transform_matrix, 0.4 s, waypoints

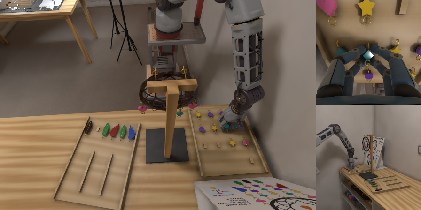R 807 246 825, 0 0 -100, 0 -100 0, 10, tips 18 -14 145, 18 13 146, -18 6 148, -18 -8 147. Base. Camera 1146 -105 1551, -56 1 -83, 6 100 -2
matrix: 1.000 0.003 0.003 0.807 0.003 -1.000 0.002 0.246 0.003 -0.002 -1.000 0.825; gripper: 0.010; thumb: 0.018 -0.014 0.145; index: 0.018 0.013 0.146; middle: -0.018 0.006 0.148; ring: -0.018 -0.008 0.147
base: 0.000 0.000 0.000

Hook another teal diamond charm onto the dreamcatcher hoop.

gripper: 0.028; thumb: 0.018 -0.025 0.146; index: 0.018 0.023 0.146; middle: -0.018 0.020 0.147; ring: -0.018 -0.021 0.147
